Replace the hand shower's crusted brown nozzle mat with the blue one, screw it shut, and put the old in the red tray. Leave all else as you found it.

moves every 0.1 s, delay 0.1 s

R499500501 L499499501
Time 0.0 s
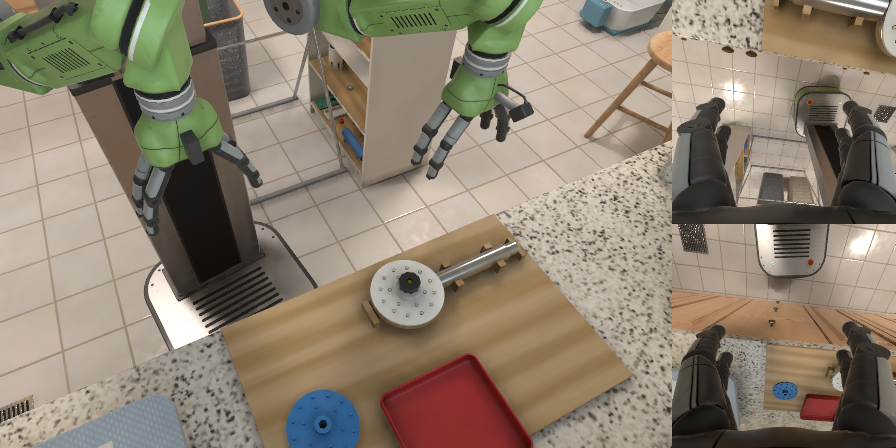C552 R455621358500600500584500555126t518426647i518574647m482574647r482426647e390586389 L551634394500600500417500445126t518574647i518426647m482426647r482574647e488592434

R508500496 L497500497500509500500
R521499490 L495500491500522500500e500500498
R533499482e535502484 L493501486500535500500e500499497
R539500476e541503480 L491501482500544500500e500498496
R528500467e534502481 L490502480500549500500e500498498
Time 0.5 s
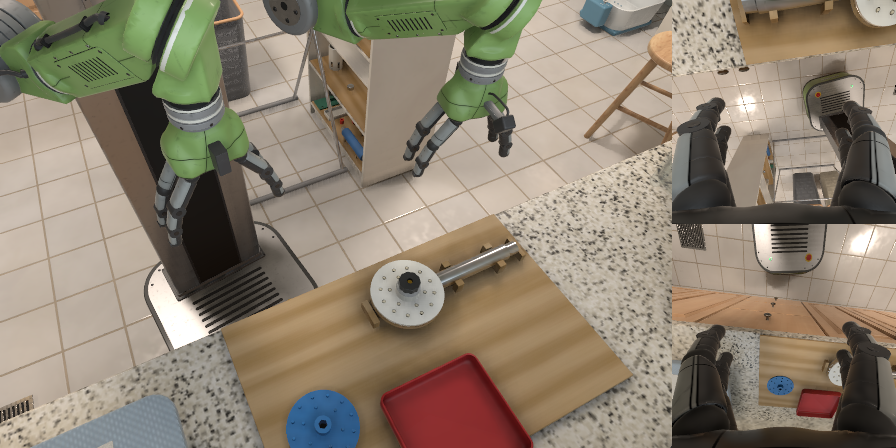C552 R468622351499600500584501555126t518426647i518574647m482574647r482426647e403586383 L548634389500600500401500489126t518574647i518426647m482426647r482574647e488592433

R508498458e515500490 L490501480500551500500e502502494
R488498455e506499487 L488501480500552500500e502502496
R474498457 L488500480500551500500
R467499459 L488500481500551500500
R464500461 L489501480499551501500
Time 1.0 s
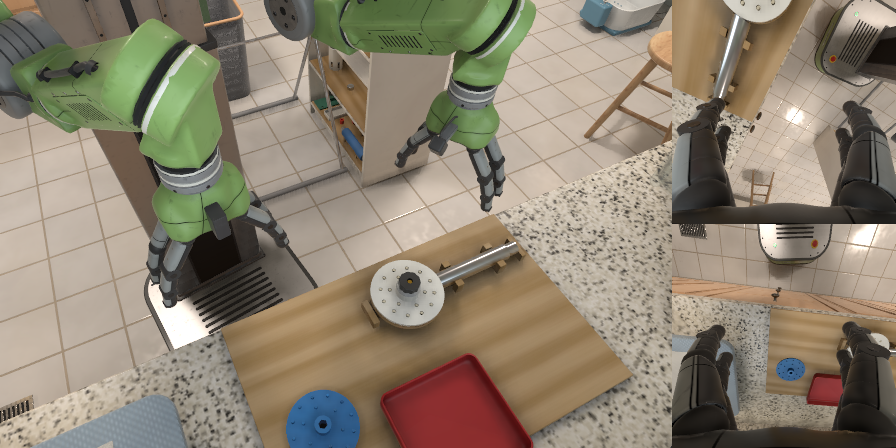C552 R462621329500600501584500555126t518426647i518574647m482574647r482426647e407585376 L543635378501600501433500574126t518574647i518426647m482426647r482574647e489593429

R463500463 L489501480500551501500
R461500466 L490501479500552500500e503501490
R460500468e493500493 L490501480500551500500e502499491
R458499470e494503492 L489501481499551500500e501498495
R460500474 L489501481499551500500
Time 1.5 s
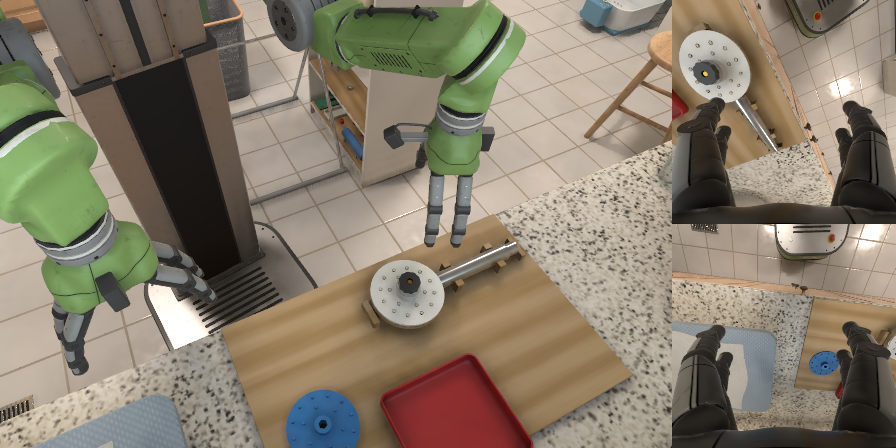C552 R441622311500600501583499555126t518426647i518574647m482574647r482426647e403585373 L538636367500600500521500598126t518574647i518426647m482426647r482574647e490594425

R467499479 L489500480500551500500
R478499486 L490501480500552500500
R491499494 L490502480500551500500
L490502480500551500500
L490501481500551500500e502500488
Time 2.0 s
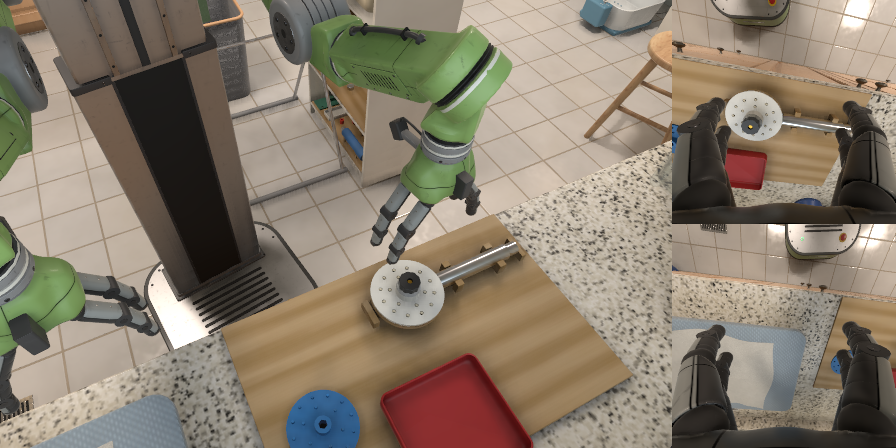C552 R432622304500600500584500555126t518426647i518574647m482574647r482426647e401584371 L532637356500600501592499540126t518574647i518426647m482426647r482574647e492597418

L490500481499552501500
L489500481499551501500
L489501481499550500500
R499500501 L490501480499550499500
L491501483500545500500
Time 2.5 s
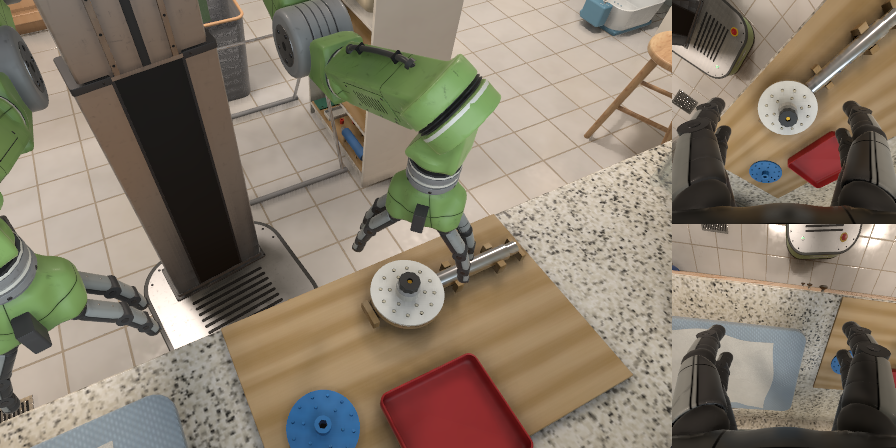C552 R432621304500600500584500555126t518426647i518574647m482574647r482426647e401584371 L527638345500600500586500449126t518574647i518426647m482426647r482574647e493598410

L493500487500536500500
L495500492499523500500
L498500498499510500500
L499499501
hold
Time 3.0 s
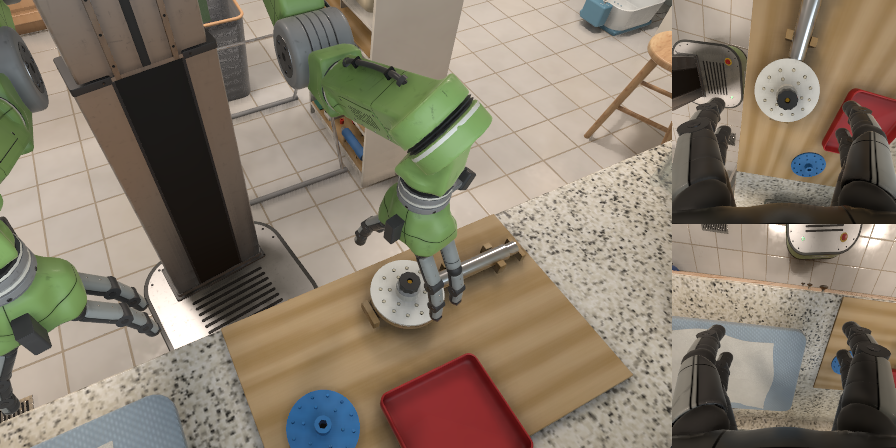C552 R431622304500600500584500555126t518426647i518574647m482574647r482426647e401584371 L525639341500600500562500421126t518574647i518426647m482426647r482574647e493598407

hold
hold
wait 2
R500499502 L500499502
hold
hold
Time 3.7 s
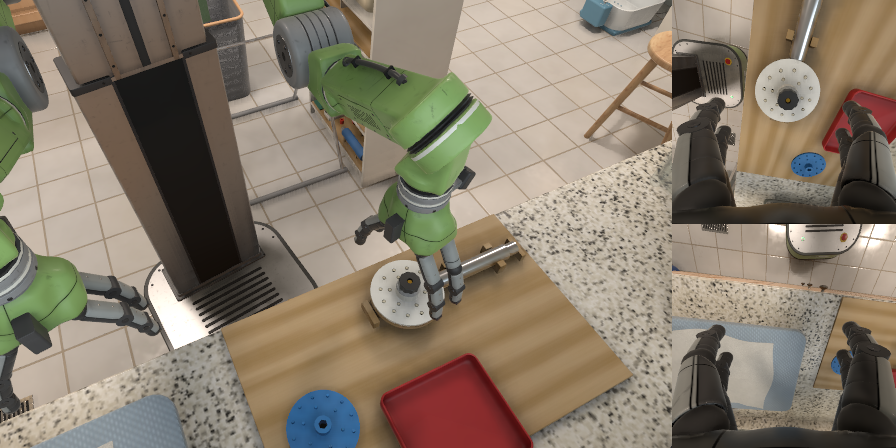C552 R432622304500600500584500555126t518426647i518574647m482574647r482426647e401584371 L525638341500600500562500422126t518574647i518426647m482426647r482574647e493598408

R499499501
L500500501500503500500t500497500i500504500m500504500r500496500
L503506501500513500500t500491500i500509500m500509500r500491500
L506512501500525500500t500488500i500512500m500512500r500488500
L506517502500535500500t500489500i500511500m500511500r500489500
L504519502499539500500t500492500i500511500m500511500r500489500
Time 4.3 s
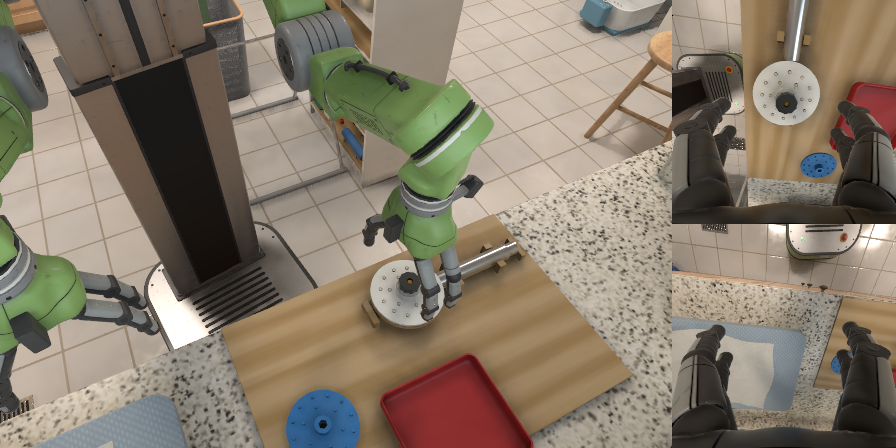C552 R431621304500600500584500555126t518426647i518574647m482574647r482426647e401584371 L526642341500600500540500409112t518564647i518436647m482436647r482564647e494602407

L502518501499534500500t500494500i500511500m500511500r500489500
L500513501500525499500t500495500i500511500m500511500r500489500
L500506501500513499500t500495500i500511500m500511500r500489500
Lt500493500i500511500m500511500r500489500
L499499501499501500500t500492500i500511500m500511500r500489500
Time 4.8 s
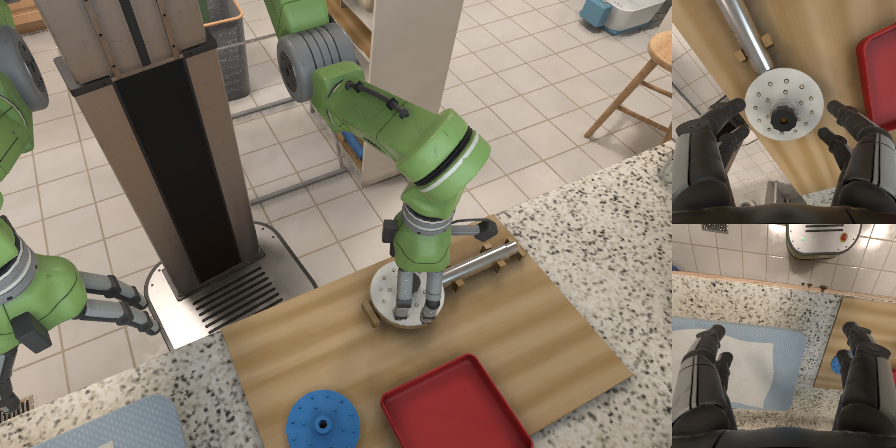C552 R432621304500600500584500555126t518426647i518574647m482574647r482426647e401584371 L527649341500600500496500400086t518554647i518452647m482452647r482548647e493605408

Lt500491500i500512500m500512500r500488500
Lt500491500i500512500m500512500r500488500
Lt500491500i500512500m500512500r500488500
L500500501500499500500t500499500i500505500m500505500r500495500
Lt500496500i500505500m500505500r500495500
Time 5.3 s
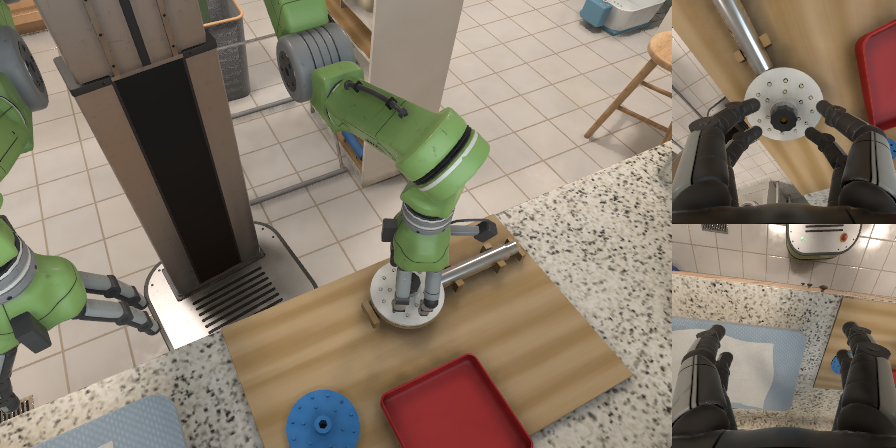C552 R432621304500600500584500555126t518426647i518574647m482574647r482426647e401584371 L527649341500600500496500400056t518541647i518469647m482469647r482531647e493605408

L500499501500499500500t500495500i500506500m500506500r500494500
Lt500495500
L500499501500499500500t500495500i500506500m500506500r500494500
Lt500495500i500506500m500506500r500494500
L500499501500499500500t500494500i500506500m500506500r500494500
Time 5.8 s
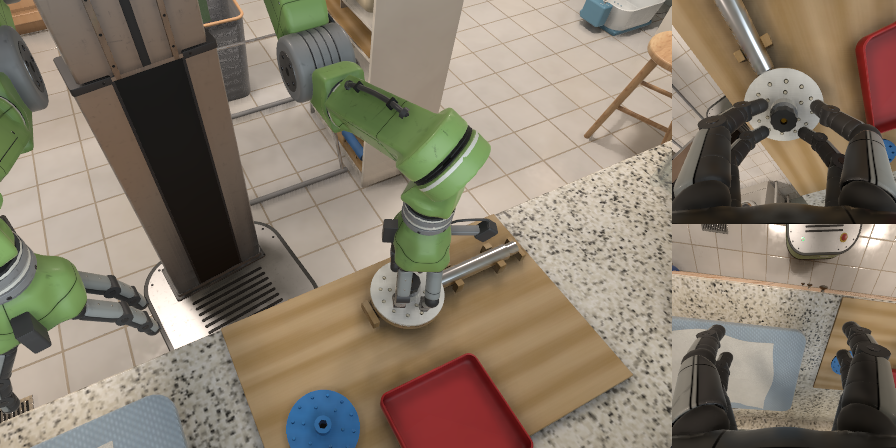C552 R431621304500600500584500555126t518426647i518574647m482574647r482426647e401584371 L527649341500600500497500400044t518536647i518476647m482476647r482524647e493605408

L500499501500499500500t500494500i500506500m500506500r500494500
L499500501500499500500t500494500i500506500m500506500r500494500
L499500501500499500500t500494500i500506500m500506500r500494500
L500499501500498500500t500494500i500506500m500506500r500494500
L500499501500498500500t500494500i500506500m500506500r500494500
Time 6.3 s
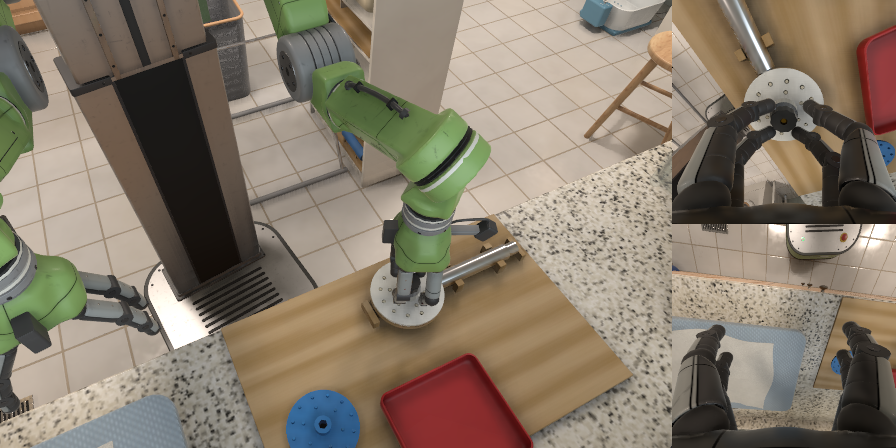C552 R431621304500600500584500555126t518426647i518574647m482574647r482426647e401584371 L527649341500600500499500400026t518526647i518484647m482484647r482516647e493605408

L500499501500494500500t500494500i500506500m500506500r500494500
L499500501500487500500t500494500i500506500m500506500r500494500
L499500501500478500500t500494499i500501499m500502499r500499499
L500500501500469500500t500494500i500500499m500501499
L500500501500468500500t500494500
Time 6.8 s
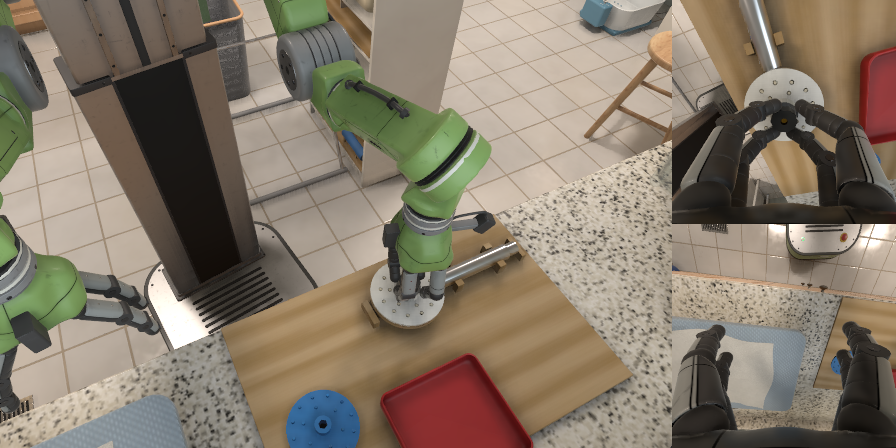C552 R431621304500600500584500555126t518426647i518574647m482574647r482426647e401584371 L527649341500600500524500403012t518517647i518490647m482488648r482510647e493604408

L500499500500481499500t500495500
Lt500494499
L500499501500499500500t500494499
Lt500495500
Lt500495500
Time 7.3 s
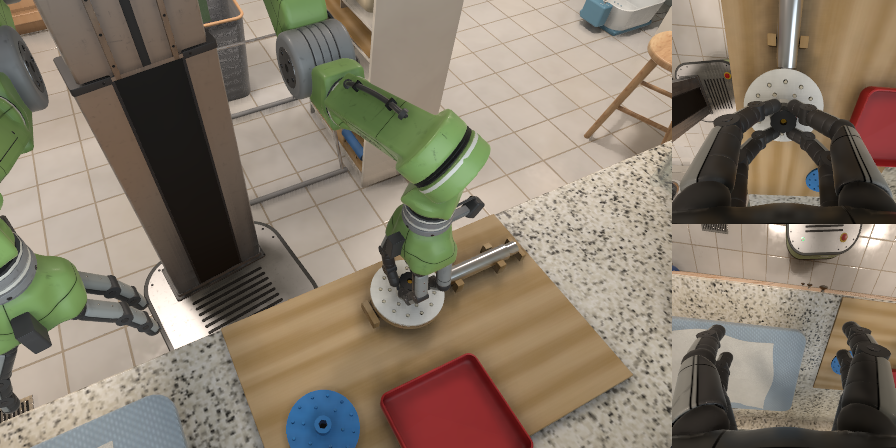C552 R432621304500600500584500555126t518426647i518574647m482574647r482426647e401584371 L528649341500600500547500412005t518510646i518489647m482488647r482511646e493603408

L499499501499497500500t500495500
L499500501499488500500t500496498i500507498m500508497r500494498
L499500502500475500500t500491495i500514494m500515494r500487495
L499499502500461500500t500490495i500516494m500517493r500485494
L499499501500452500500
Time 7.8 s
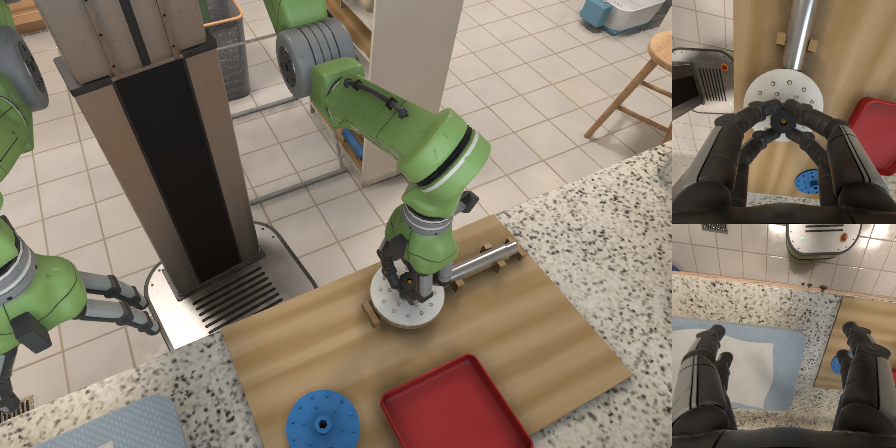C552 R432621304500600500584500555126t518426647i518574647m482574647r482426647e401584371 L527650341500600500568500427000t519507646i518492646m482491646r482509646e493603409

L500498501500448500500t499490495i500514494m500515493r500486494
L500498501500447500500t499488494i500516492m500517492r500484492
L500499501500447500500t499487494i500518491m500519491r500482492
L500498501500447500500e501496499
L500498501500447500500
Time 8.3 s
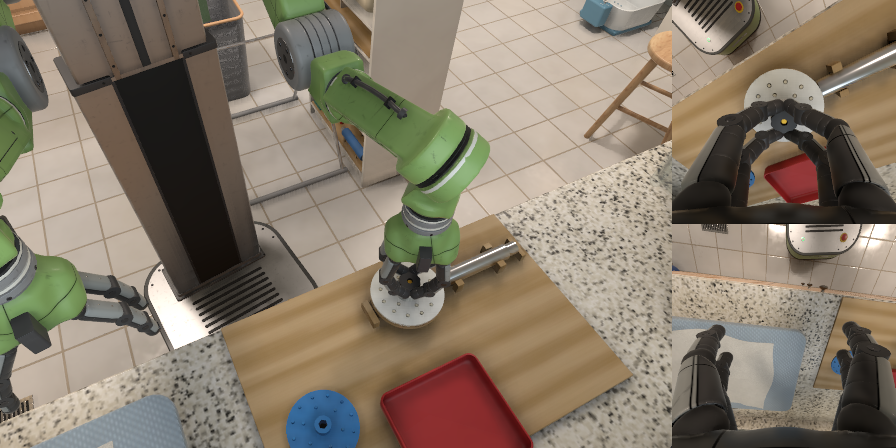C552 R431621304500600500584500555126t518426647i518574647m482574647r482426647e401584371 L527650341500600500599500513000t519505646i518493646m482493646r482507645e493600409

L500498501500447500500r500483491
L499498501500447500500
L499498501500447500500
L499498501499446500500
L499498501499447500500e500495500
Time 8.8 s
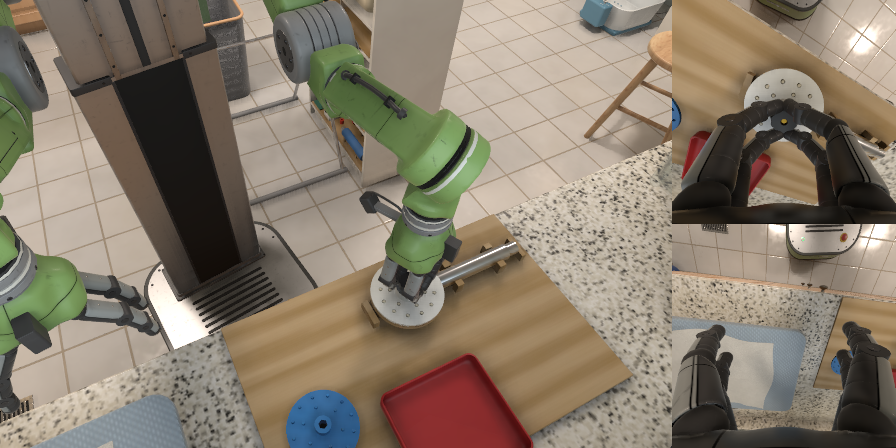C552 R432621304500600500584500555126t518426647i518574647m482574647r482426647e401584371 L527649341500600500545500589000t520505646i518493646m482494646r482506645e493596410

L499498501500447500500
L499498501500447500500
L499498501500447500500
L500498501500447500500
L500498501500447500500e500495499
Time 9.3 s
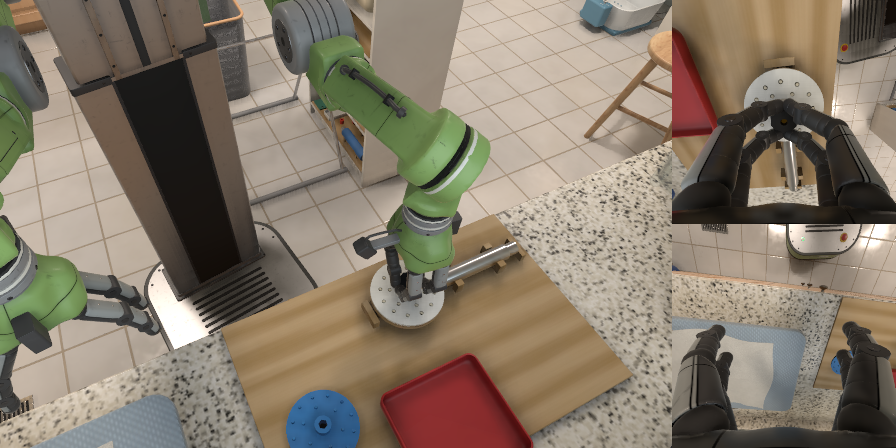C552 R432621304500600500584500555126t518426647i518574647m482574647r482426647e401584371 L527649341500600500451500587000t520505646i518493646m482494646r482506645e492593410

L499498501500447500500
L499498501500447500500
L499498501500447499500
L500498501500447499500
L500498501499447500500
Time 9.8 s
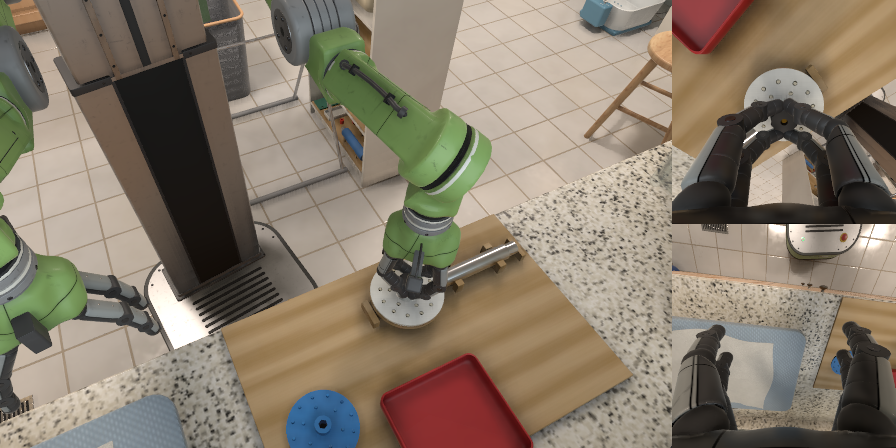C552 R432621304500600500584500555126t518426647i518574647m482574647r482426647e401584371 L527649341500600500400500509000t520505646i518493646m482494646r482506645e492589410

L499498501499447500500e500495500
L499499501500449500500
L500498501500457500500
L500498501500469500500
L500499501500484500500
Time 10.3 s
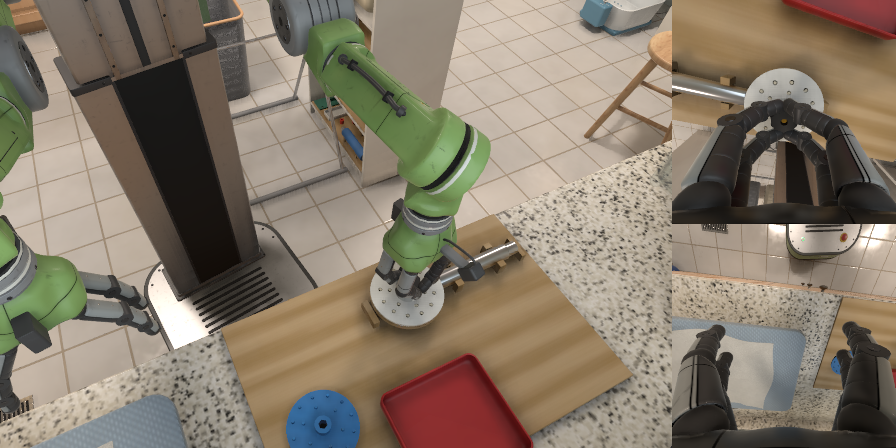C552 R432621304500600500584500555126t518426647i518574647m482574647r482426647e401584371 L527649341500600500429500429000t520505646i518493646m482494646r482506645e492586410

hold
hold
L499498501500501500500i500519491
Lt499492495i500513493m500512493r500488494
L500498501500502500500t499504499i500500498m500499498r500501499
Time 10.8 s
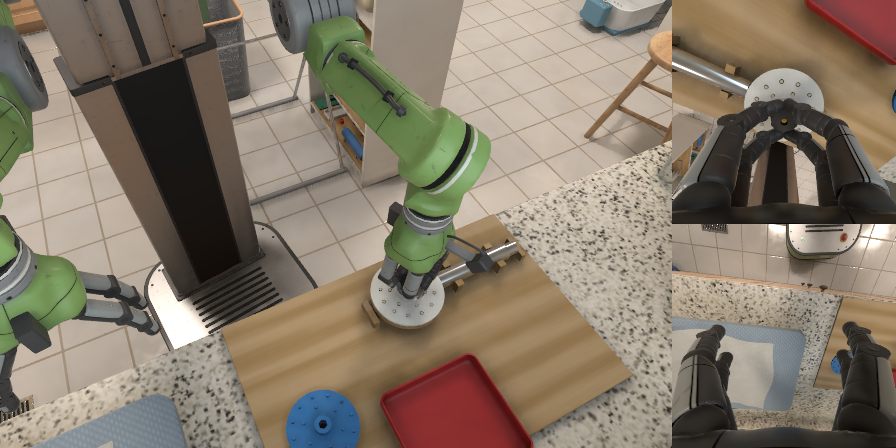C552 R432621304500600500584500555126t518426647i518574647m482574647r482426647e401584371 L527649341500600500435500424000t520505646i518493646m482494646r482506645e492586410

L500498501500504500500t499513500i500489500m500488500r500512501
L499498501500509500500t499515501i500487501m500485501r500514501
L499498501500517500500t499515501i500486502m500484502r500515501
L499500501500532500500t499507501r500509501
L500500501500545500500t500501500i500497500m500497500r500502500
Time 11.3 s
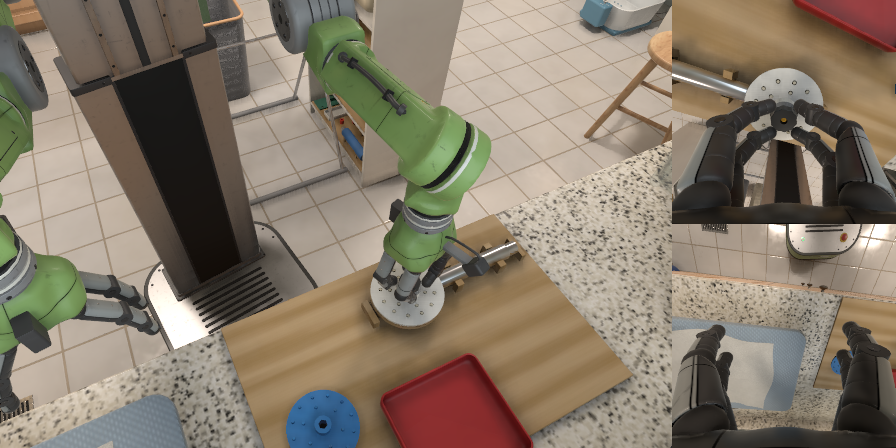C552 R431621304500600500584500555126t518426647i518574647m482574647r482426647e401584371 L527649341500600500422500438026t519522647i518480646m482479646r482521646e492587410

L500500501500551500500i500501500m500501500
L500499501500552500500t500498500
L499499501500552500500
L499499501500553500500m500501500
L500499501500553500500
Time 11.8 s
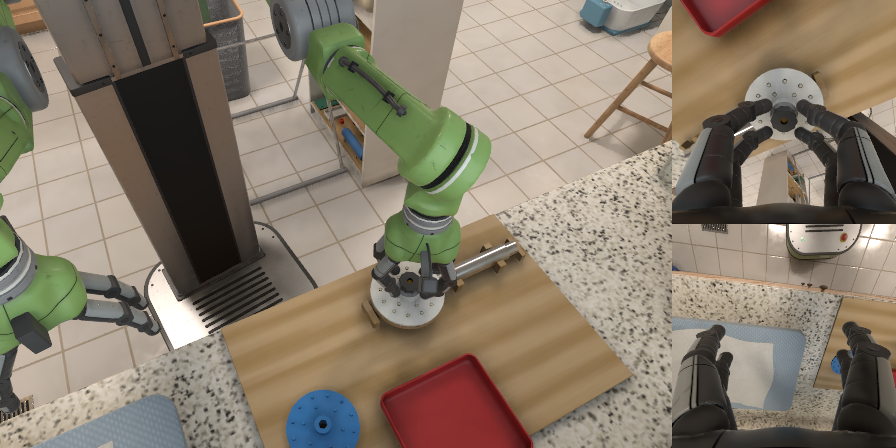C552 R432621304500600500584500555126t518426647i518574647m482574647r482426647e401584371 L527649341500600500404500527025t518521647i518479647m482479647r482521646e492590410

L500500501500552500500
L500500501500552500500
L499499501500552500500
L499499501500552500500
L500499501500552500500
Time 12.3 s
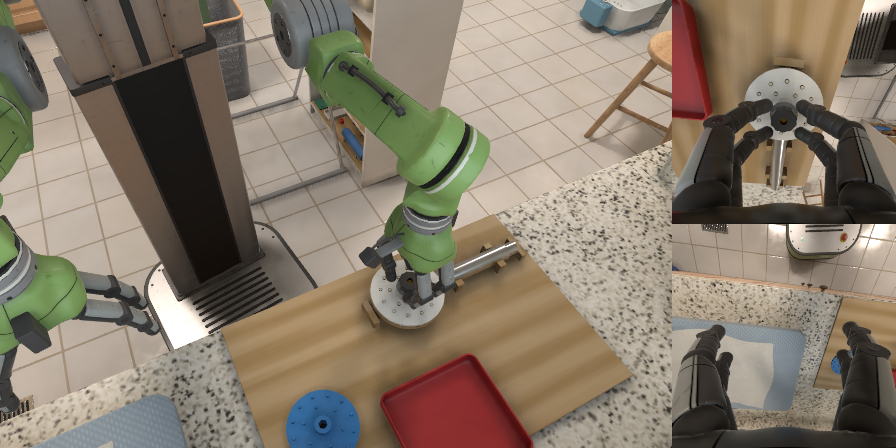C552 R432621304500600500584500555126t518426647i518574647m482574647r482426647e401584371 L527649341500600500467500594025t518520647i518480647m482479646r482521646e492593410

L500500501500552500500
L500500501500552500500
L500499501500552500500
L500499501500552500500
L499499501500553500500
